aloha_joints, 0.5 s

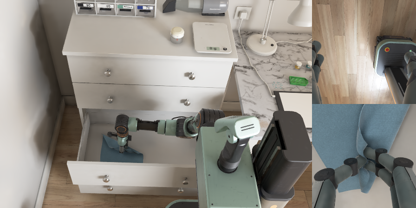R joints 7 30 83 30 -91 96, 449 -429 390, 0 0 -100, -15 -99 0, 0, tips 0 -5 142, 12 6 145, -12 7 145. L joints -2 146 114 -37 68 -76, 410 362 854, 0 0 -100, 0 -100 0, 126, tips 0 75 145, 12 -74 147, -12 -74 147. Torso joints 370. Camera 332 583 2006, -3 -64 -77, -100 -1 4
[-0.043, 2.549, 1.982, -0.645, 1.191, -1.328, 1.00, 0.000, 0.075, 0.145, 0.012, -0.074, 0.147, -0.012, -0.074, 0.147, 0.117, 0.518, 1.456, 0.516, -1.582, 1.667, 0.00, 0.000, -0.005, 0.142, 0.012, 0.006, 0.145, -0.012, 0.007, 0.145, 0.370]

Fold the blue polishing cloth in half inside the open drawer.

[-0.043, 2.549, 1.982, -0.645, 1.191, -1.328, 1.00, 0.000, 0.075, 0.145, 0.012, -0.074, 0.147, -0.012, -0.074, 0.147, 0.035, 0.477, 1.570, 0.477, -1.600, 1.357, 0.00, 0.000, 0.005, 0.137, 0.012, -0.003, 0.141, -0.012, -0.002, 0.142, 0.370]
